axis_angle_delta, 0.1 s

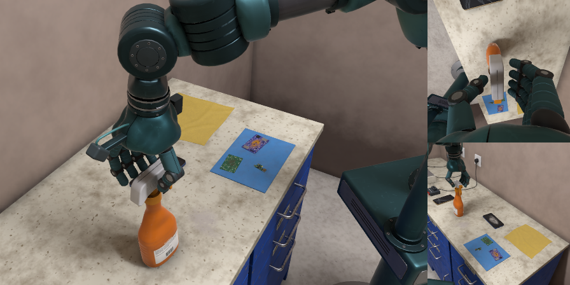R 42 672 216, 7 9 -99, 79 61 11, 39, tips 0 -30 144, 35 27 147, 12 27 147, -12 27 147, -35 27 147. Camera -443 688 681, 74 -20 -64, -26 -97 -1

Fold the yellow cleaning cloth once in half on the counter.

position: 0.1 0.0 2.0; gripper: 3.1; thumb: 0.0 0.5 0.0; index: 0.0 -0.5 0.0; middle: 0.0 -0.6 0.0; ring: 0.0 -0.5 0.0; little: 0.0 -0.5 0.0
